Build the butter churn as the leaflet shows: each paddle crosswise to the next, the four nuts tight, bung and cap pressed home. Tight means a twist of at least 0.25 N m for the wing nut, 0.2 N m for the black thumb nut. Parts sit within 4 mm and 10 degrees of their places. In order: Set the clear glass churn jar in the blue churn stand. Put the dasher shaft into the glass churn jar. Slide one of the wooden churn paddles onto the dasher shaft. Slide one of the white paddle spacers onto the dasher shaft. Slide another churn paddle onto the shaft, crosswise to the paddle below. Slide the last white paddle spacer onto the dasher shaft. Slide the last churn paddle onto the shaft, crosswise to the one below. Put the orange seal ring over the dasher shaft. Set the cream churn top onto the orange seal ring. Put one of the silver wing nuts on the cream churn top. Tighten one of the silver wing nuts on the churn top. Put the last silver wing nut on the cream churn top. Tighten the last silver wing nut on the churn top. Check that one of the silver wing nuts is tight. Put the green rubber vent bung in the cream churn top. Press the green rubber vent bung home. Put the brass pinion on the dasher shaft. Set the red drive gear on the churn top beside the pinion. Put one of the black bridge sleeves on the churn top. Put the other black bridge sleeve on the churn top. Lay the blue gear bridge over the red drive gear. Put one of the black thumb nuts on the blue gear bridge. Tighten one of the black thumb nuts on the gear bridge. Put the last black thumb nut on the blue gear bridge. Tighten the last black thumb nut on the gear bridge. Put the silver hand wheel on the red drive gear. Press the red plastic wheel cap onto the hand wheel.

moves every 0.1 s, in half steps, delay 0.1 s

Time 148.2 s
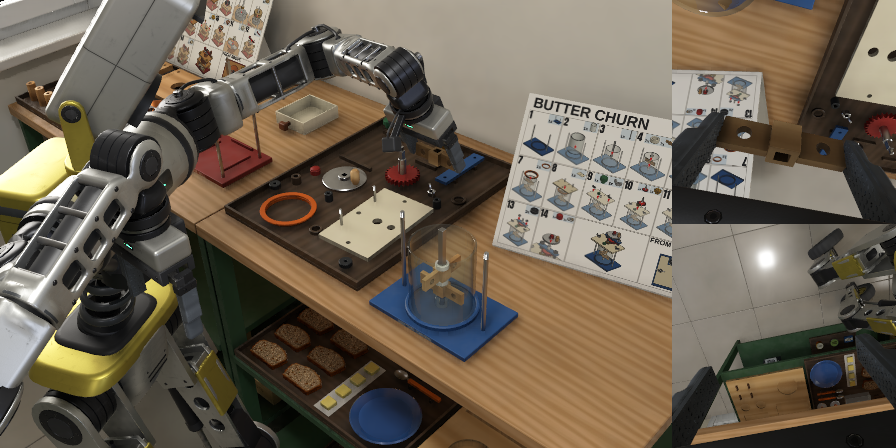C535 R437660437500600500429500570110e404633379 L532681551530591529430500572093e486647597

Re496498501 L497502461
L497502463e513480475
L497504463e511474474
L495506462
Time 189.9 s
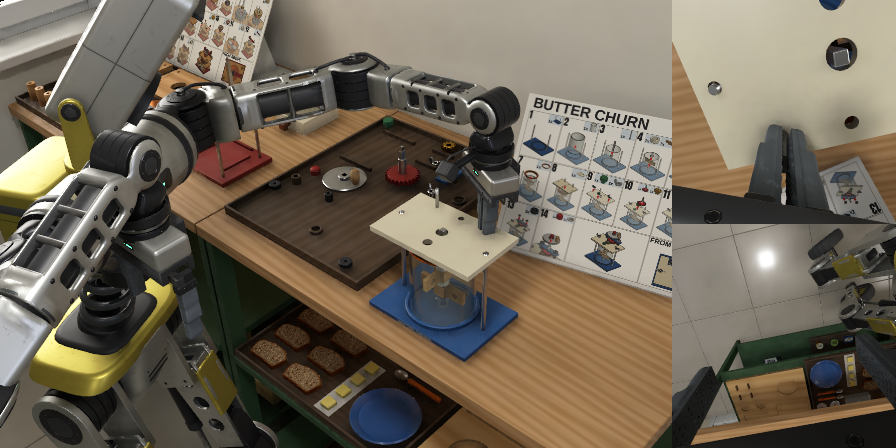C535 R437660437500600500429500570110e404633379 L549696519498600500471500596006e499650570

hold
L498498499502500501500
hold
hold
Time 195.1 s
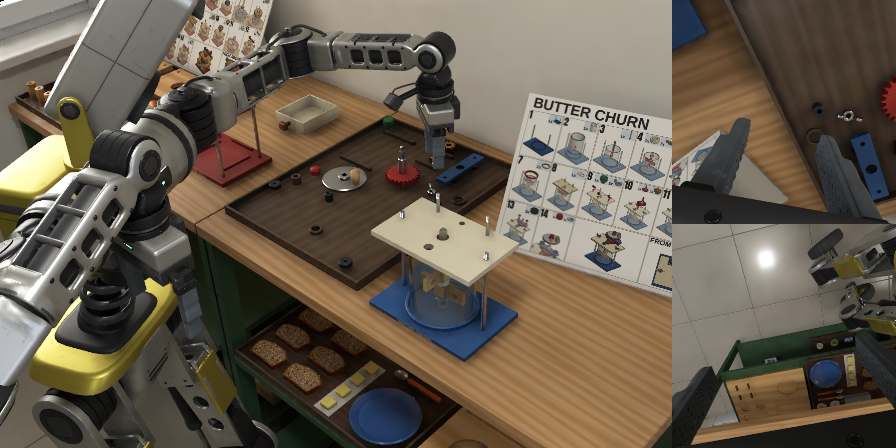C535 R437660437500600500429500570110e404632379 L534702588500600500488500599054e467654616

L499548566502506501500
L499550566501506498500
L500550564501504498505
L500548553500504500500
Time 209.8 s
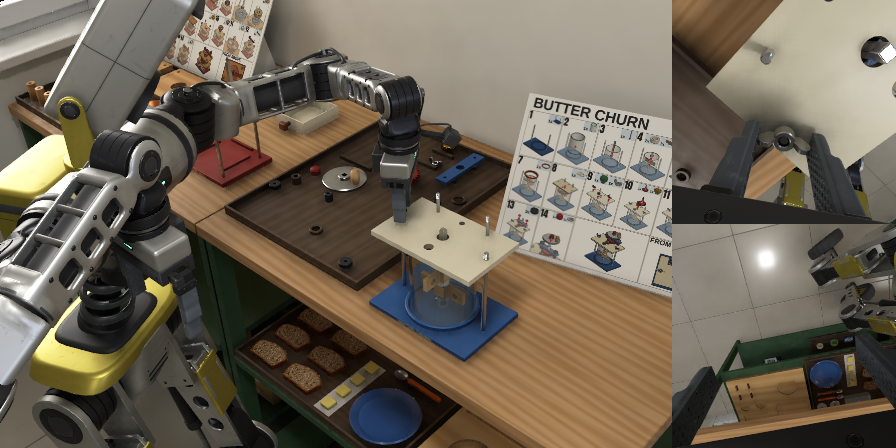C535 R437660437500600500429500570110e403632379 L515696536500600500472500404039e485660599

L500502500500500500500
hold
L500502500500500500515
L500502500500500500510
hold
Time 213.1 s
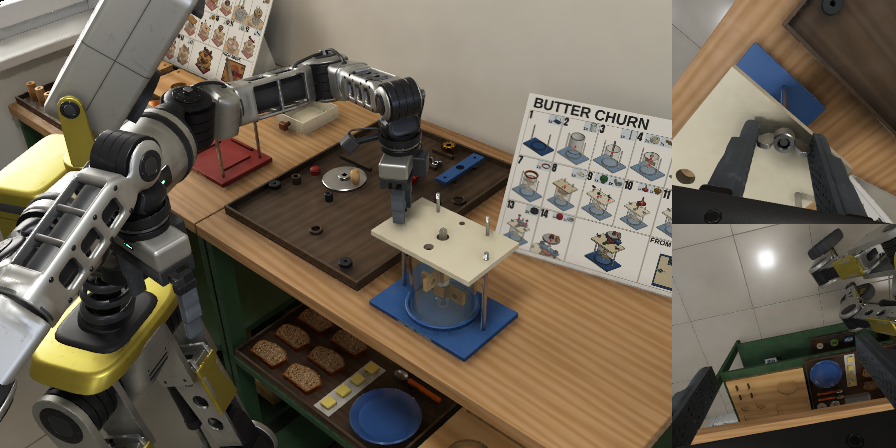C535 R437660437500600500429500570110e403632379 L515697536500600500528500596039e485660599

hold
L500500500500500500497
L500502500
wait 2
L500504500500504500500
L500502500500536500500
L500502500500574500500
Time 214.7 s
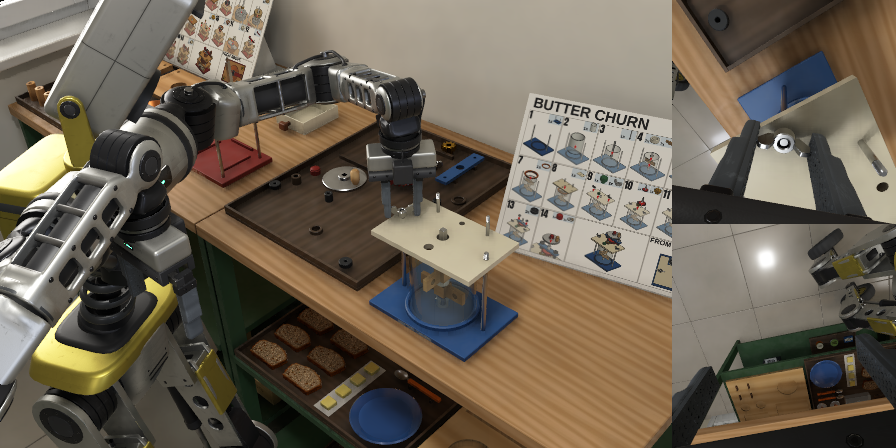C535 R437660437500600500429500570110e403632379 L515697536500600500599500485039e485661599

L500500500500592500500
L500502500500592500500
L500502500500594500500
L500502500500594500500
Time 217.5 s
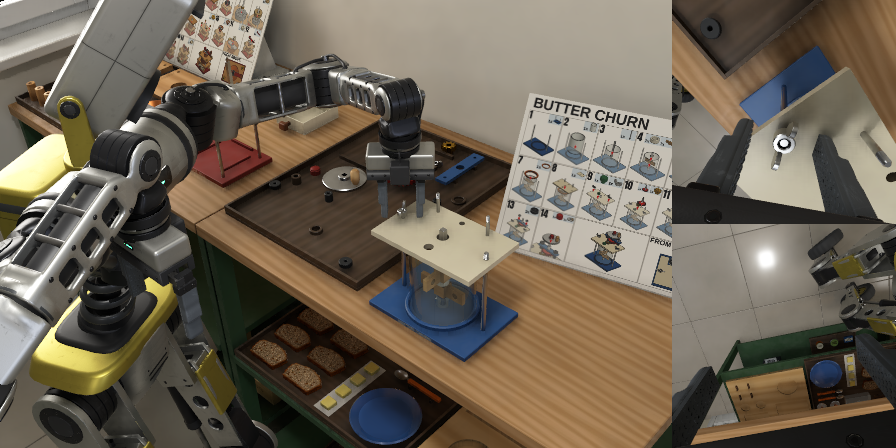C535 R437660437500600500429500570110e403632379 L515697536500600500599500510049e485663598

L500500500500398500500e500496500
L500502500500398500500
L502500501500398500500
L502500501500400500500
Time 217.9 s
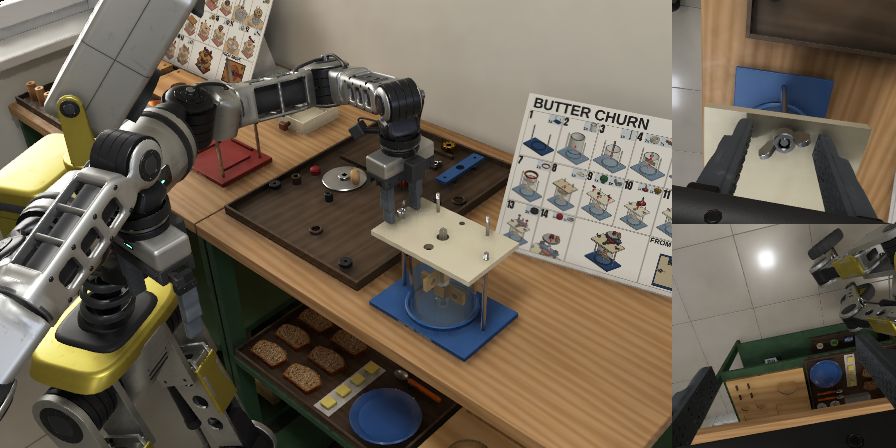C535 R437660437500600500429500570110e403632379 L515697536500600500563500577049e485663598

L500500500500434500500
L500500500500474500500
L500500500
hold
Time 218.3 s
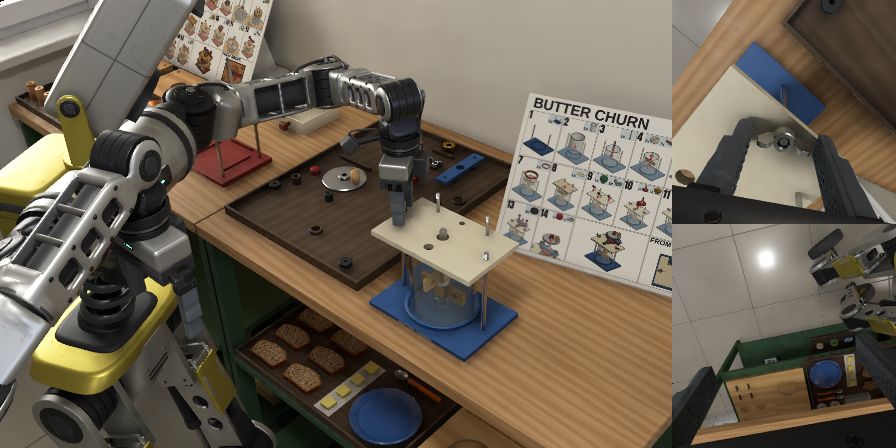C535 R437660437500600500429500570110e403632379 L516697536500600500527500596049e485663598

L500500500499502502497
hold
L500500500500500500497
hold
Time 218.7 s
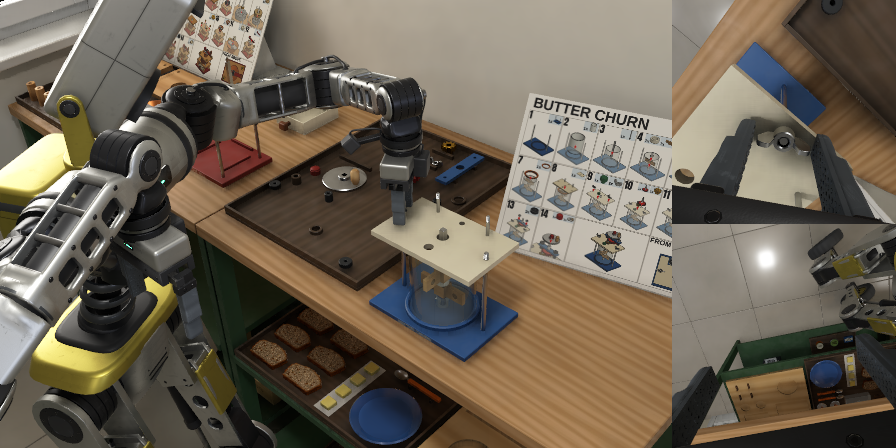C535 R437660437500600500429500570110e403632379 L516697536500600500528500596043e485663598

L500500500500500500497
hold
L500500500500500500497
hold
L500502500500500500497
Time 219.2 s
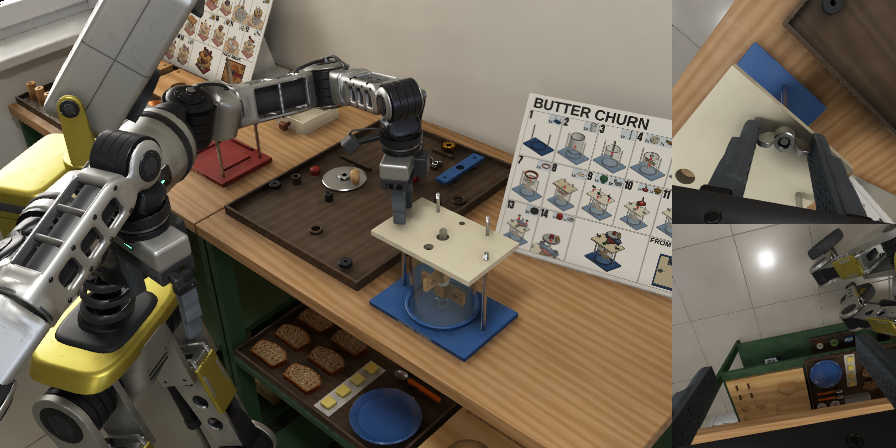C535 R437660437500600500429500570110e403632379 L516697536500600500528500596039e485663598

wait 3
L500502500500502500500
L500502500500532500500
L500502500500570500500
L500502500500590500500
L499502502500594500500
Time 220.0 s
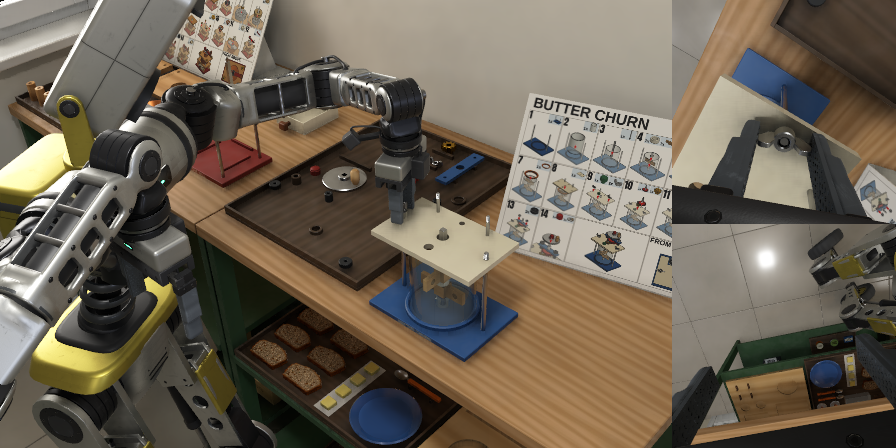C535 R437660437500600500429500570110e403632379 L516697536500600500559500581039e485663598

L499502502500592500500
L499502502500592500500
L499500502500594500500
L501500503500594500500
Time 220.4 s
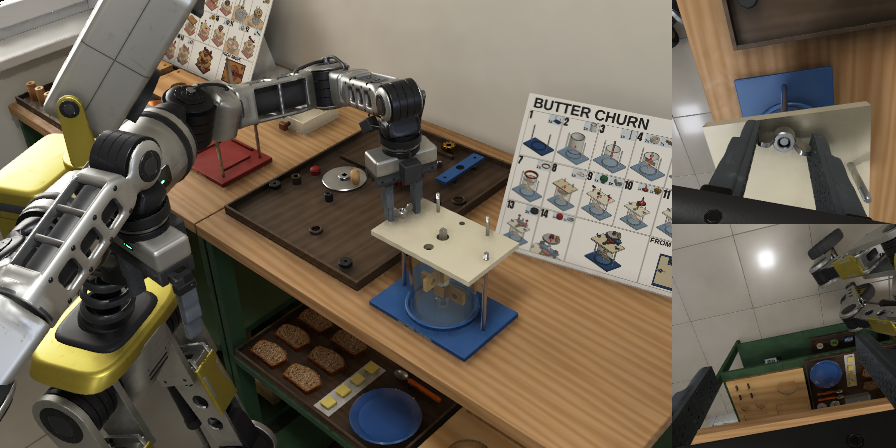C535 R437660437500600500429500570110e403632379 L515697536500600500598500522039e485663598

L501502503500592500500
L501502503500592500500
L501500503500592500500
L502500501500592500500
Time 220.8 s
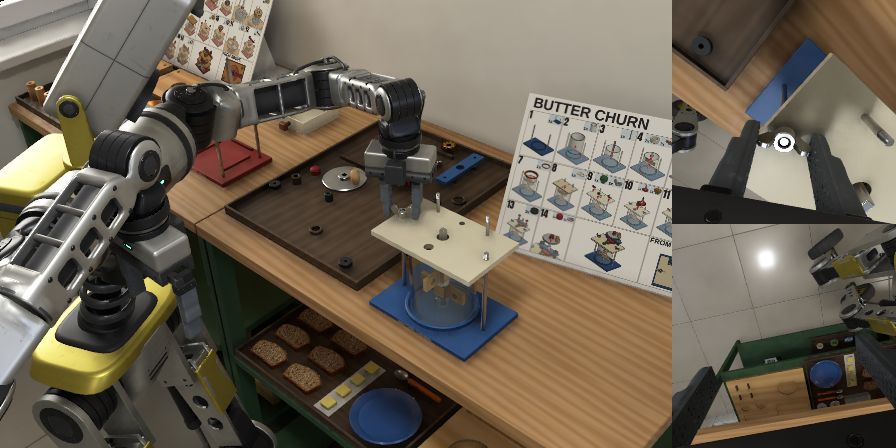C535 R437660437500600500429500570110e403632379 L515697536500600500588500452039e485664598

L502502501501592498500
L502502501501592498500
L502500501500594500500
L502500501500594500500
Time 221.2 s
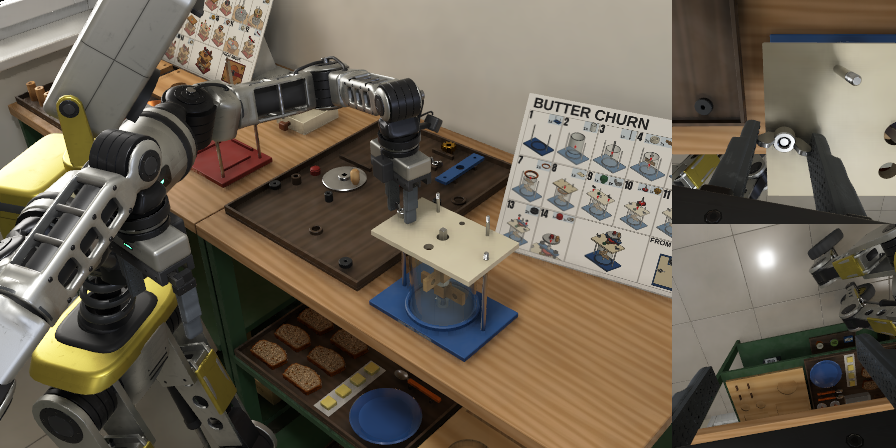C535 R437660437500600500429500570110e403632379 L515697536500600500536500407039e485664598

L502500501500592500500
L502502501500580500500
L503502499500546500500
hold
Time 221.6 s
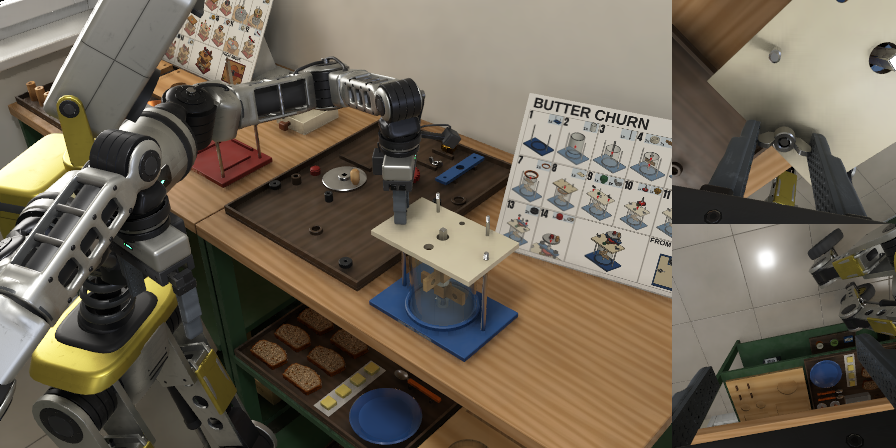C535 R437660437500600500429500570110e403632379 L515697536500600500474500403039e485664598

hold
L500500500500500500500
hold
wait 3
L500500500500500500510
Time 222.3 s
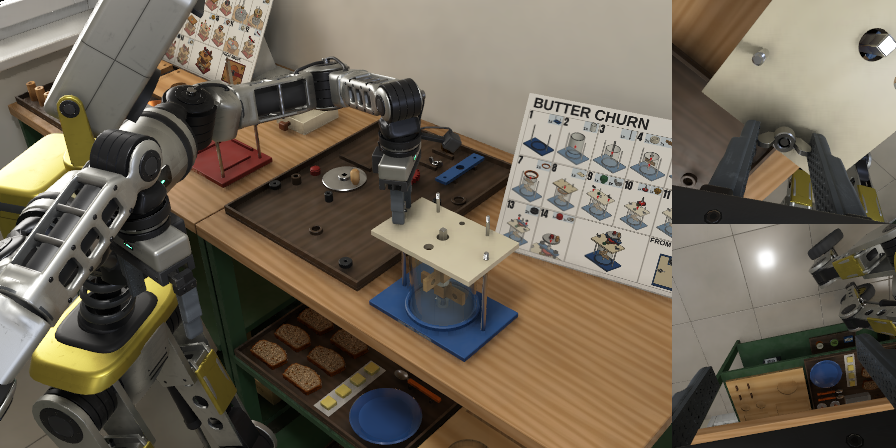C535 R437660437500600500429500570110e403632379 L515697536500600500471500404039e485664598

hold
hold
hold
L503502499500476500500e499490504
L503502499500434500500
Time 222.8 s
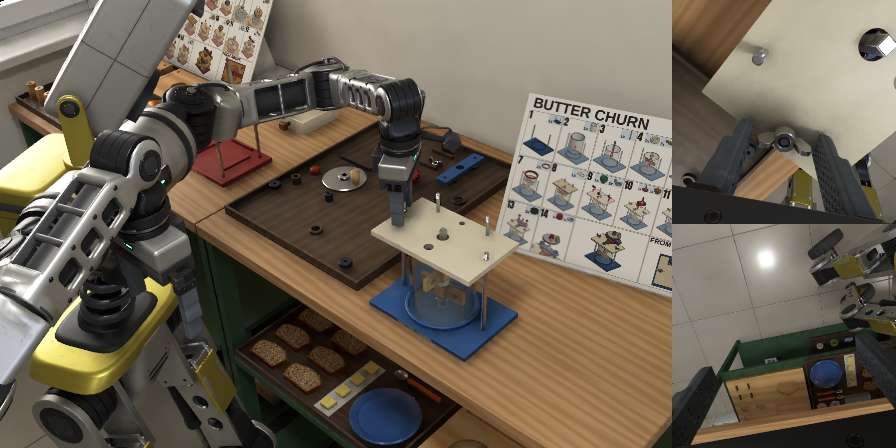C535 R437660437500600500429500570110e403632379 L515697536500600500474500404049e485663598

L502500501501406498500e499492504
L500502500500398500500
L498500499500398500500
L500500500500398500500
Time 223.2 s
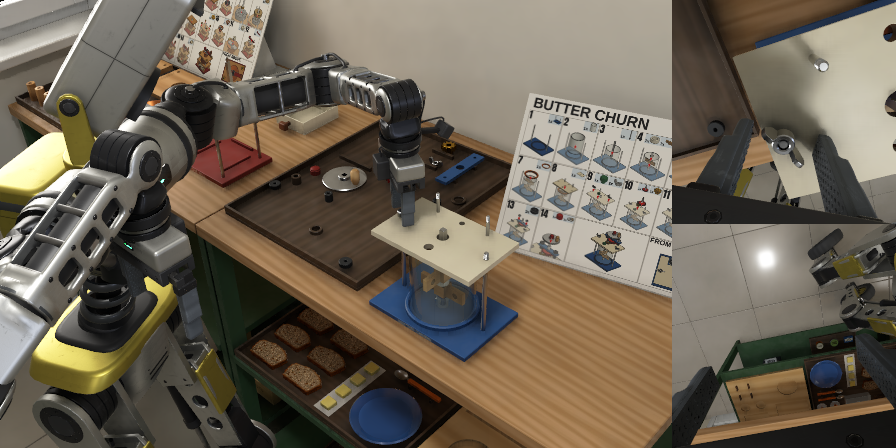C535 R437660437500600500429500570110e403632379 L516698536500600500542500409049e485662598

L500500500500398500500
L500500500500398500500
L500500500500398500500
L500500500500398500500e500496500
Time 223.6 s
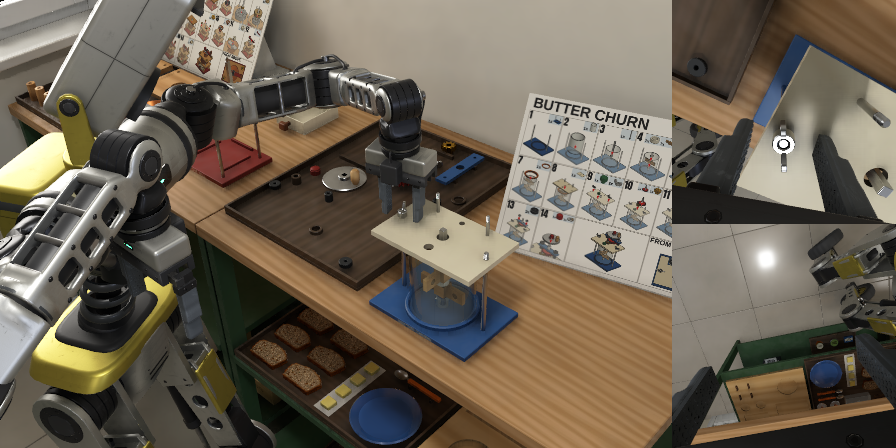C535 R437660437500600500429500570110e403632379 L515698536500600500594500466049e485663598

L500500500500398500500
L500500500500398500500
L500500500500398500500
L500500500500398500500
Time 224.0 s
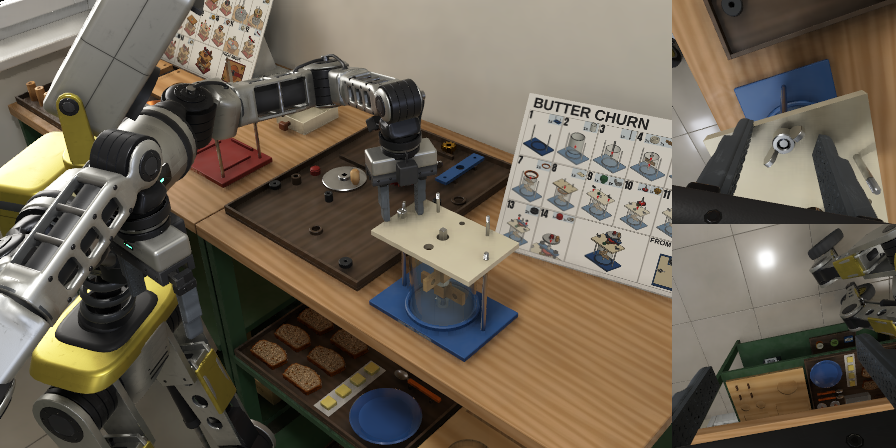C535 R437660437500600500429500570110e403631379 L515698536500600500591500542049e485663598

L499500502500398500500
L500500500500398500500e499496504
L500500500500422500500
L500500500500462500500
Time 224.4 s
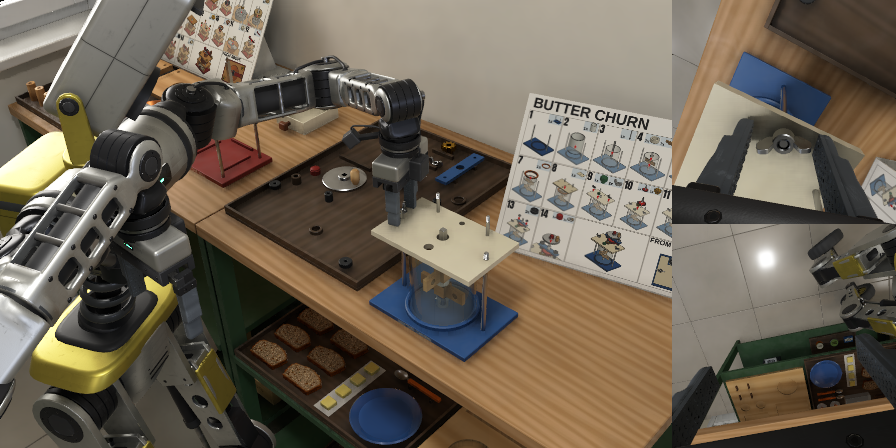C535 R437660437500600500429500570110e403631379 L515698536500600500537500593049e485663598

L500500500
hold
hold
L500500500500500500497
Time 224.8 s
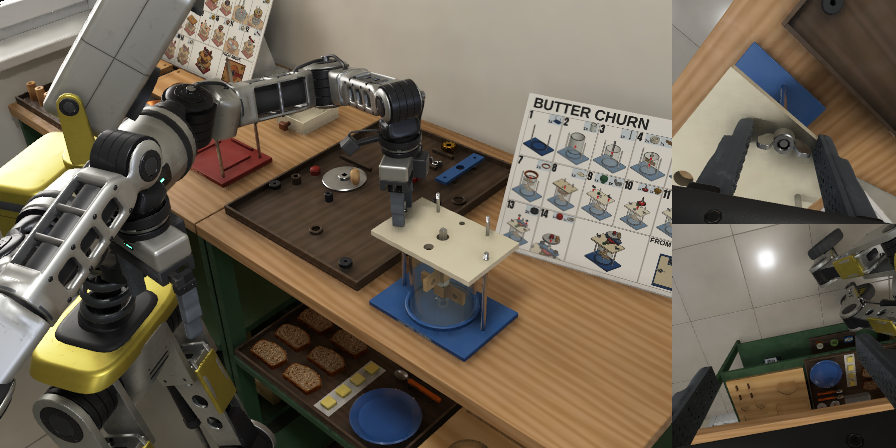C535 R437660437500600500429500570110e403631379 L515698536500600500528500596049e485663598

hold
L500500500500502500497
hold
L500500500500500500497
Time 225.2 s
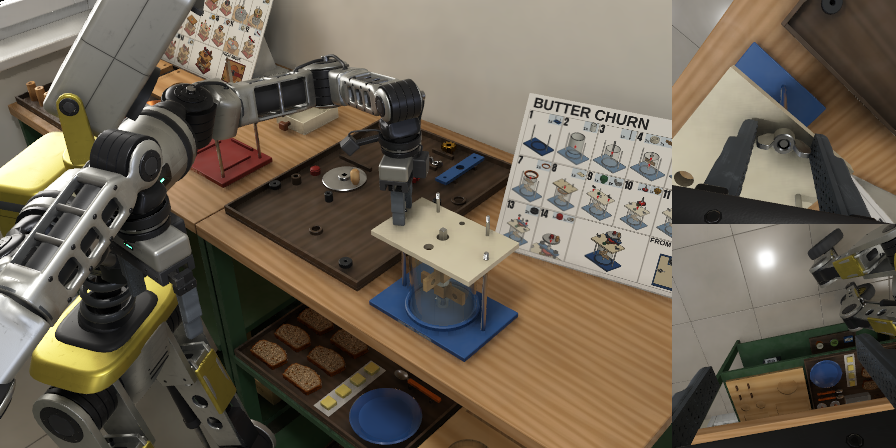C535 R437660437500600500429500570110e403631379 L515698536500600500529500596043e485663598

hold
L500500500500500500497
hold
L500500500500500500497
hold
L500502500
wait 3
L500504500500520500500
L500502500500558500500
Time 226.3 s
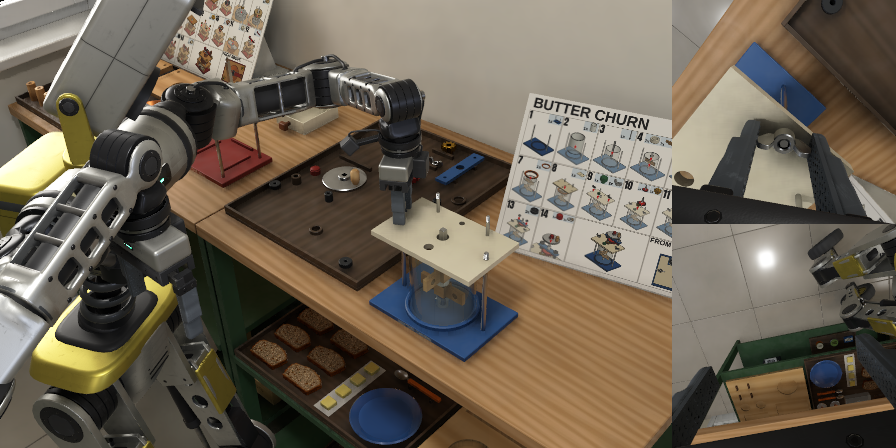C535 R437660437500600500429500570110e403631379 L515698536500600500530500595039e485663598

L500502500500586500500
L500502500500594500500
L500502500500594500500
L500502500500594500500
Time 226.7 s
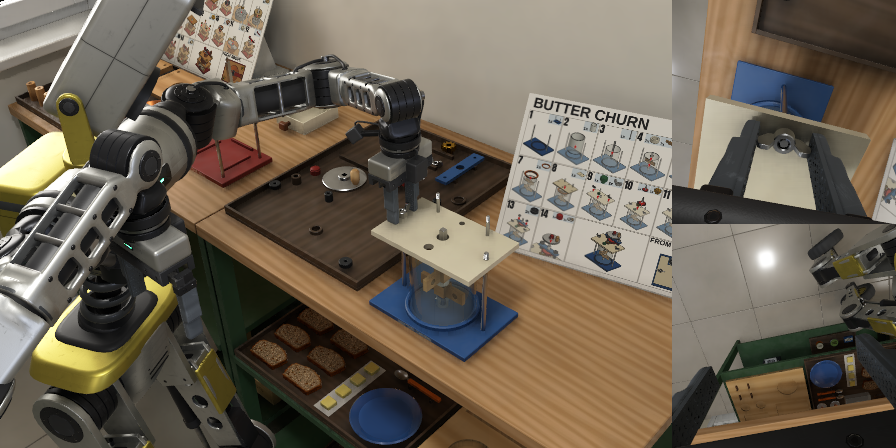C535 R437660437500600500429500570110e403631379 L515698536500600500581500559039e485663598

L500500500500592500500
L500500500502592501500
L502502501502594501500
L502502501500594500500
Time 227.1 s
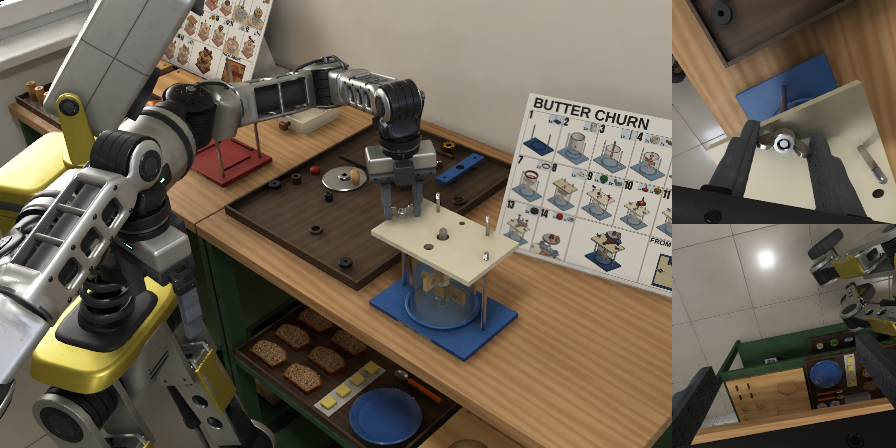C535 R437660437500600500429500570110e403631379 L515698536500600500600500492039e485663598

L502502501500592500500
L502502501500592500500
L502502501500592500500
L502502501500592500500
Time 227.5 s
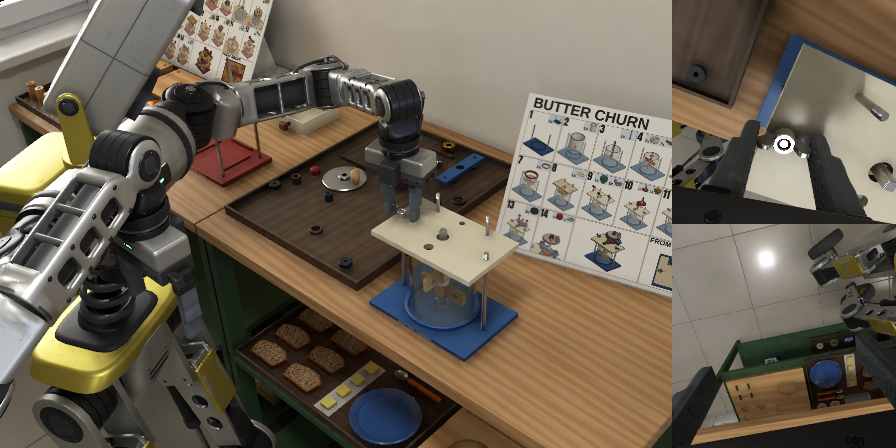C535 R437660437500600500429500570110e403631379 L515698536500600500570500428039e485663598

L502500501500594500500
L502502501500594500500
L502502501500592500500
L502502501500588500500
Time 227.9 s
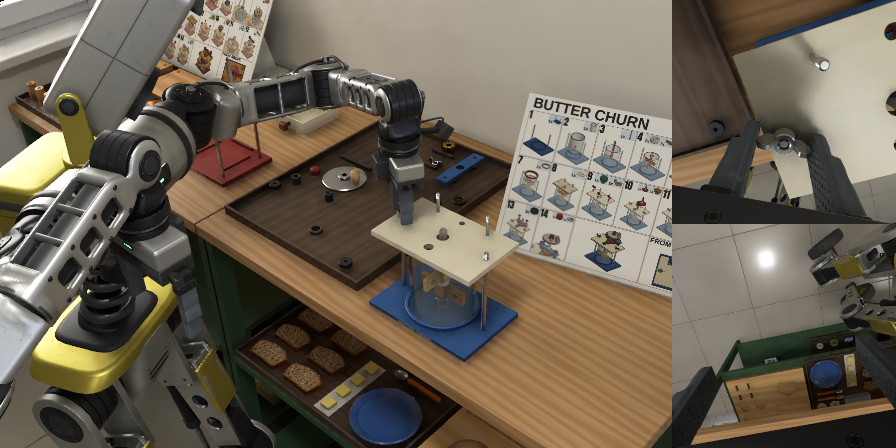C535 R437660437500600500429500570110e403631379 L515698536500600500506500400039e485663598

L502502501500558500500
hold
hold
hold
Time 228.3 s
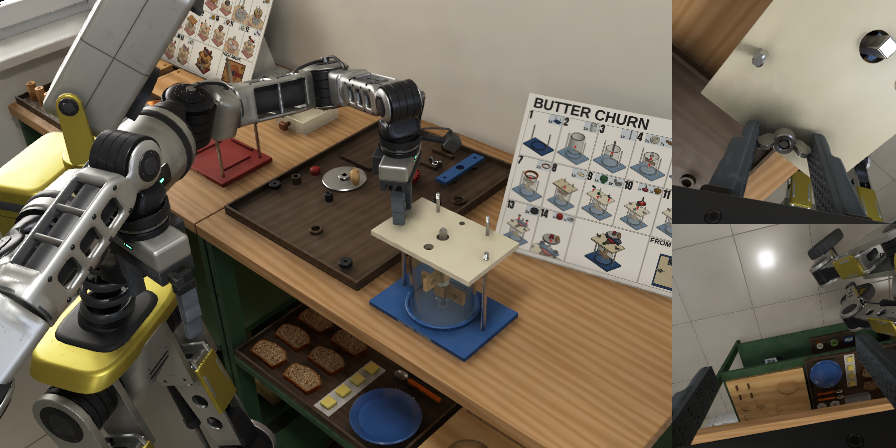C535 R437660437500600500429500570110e403631379 L515698536500600500472500404039e485663598

L502500501500500500510
hold
hold
hold
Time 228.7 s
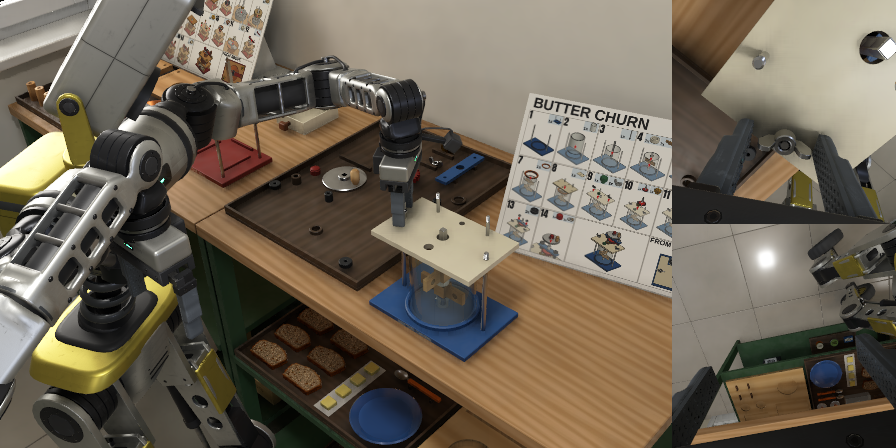C535 R437660437500600500429500570110e403631379 L516698536500600500471500404049e485663598

L498500499500478500500
L498502499500438500500
L500502500500410500500e501488503
L500500500500400500500
